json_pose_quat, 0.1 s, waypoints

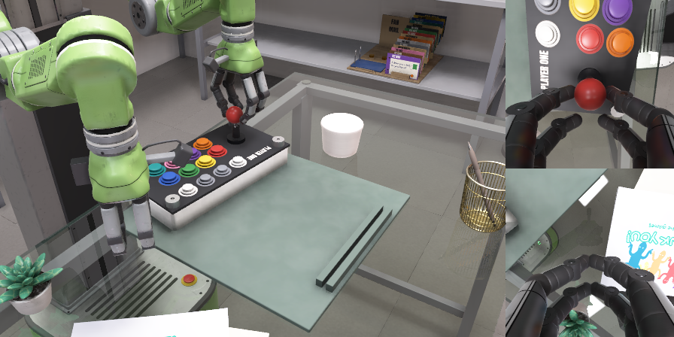R 459 -280 115, 1 0 -100, 73 -68 1, 0, tips 18 -5 147, 18 5 146, -18 7 146, -18 -4 146. L 361 117 113, 0 0 -100, -99 10 0, 29, tips 19 23 147, 18 -23 147, -18 -16 146, -18 18 146. Base. Camera 871 -600 551, -47 69 -55, 84 55 -2
{"right": {"position": [0.459, -0.280, 0.115], "rotation": [0.002, 0.917, 0.398, 0.002], "gripper": 0.000, "thumb": [0.018, -0.005, 0.147], "index": [0.018, 0.005, 0.146], "middle": [-0.018, 0.007, 0.146], "ring": [-0.018, -0.004, 0.146]}, "left": {"position": [0.361, 0.117, 0.113], "rotation": [0.002, 0.670, -0.743, -0.001], "gripper": 0.029, "thumb": [0.019, 0.023, 0.147], "index": [0.018, -0.023, 0.147], "middle": [-0.018, -0.016, 0.146], "ring": [-0.018, 0.018, 0.146]}, "base": [0.000, 0.000, 0.000]}

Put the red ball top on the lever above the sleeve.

{"right": {"position": [0.459, -0.281, 0.115], "rotation": [0.003, 0.917, 0.398, 0.000], "thumb": [0.018, 0.006, 0.142], "index": [0.018, -0.008, 0.140], "middle": [-0.018, -0.006, 0.140], "ring": [-0.018, 0.009, 0.140]}, "left": {"position": [0.363, 0.116, 0.109], "rotation": [-0.001, 0.670, -0.743, 0.000], "gripper": 0.012, "thumb": [0.019, 0.018, 0.146], "index": [0.018, -0.016, 0.146], "middle": [-0.018, -0.015, 0.146]}, "base": [-0.001, 0.000, 0.000]}
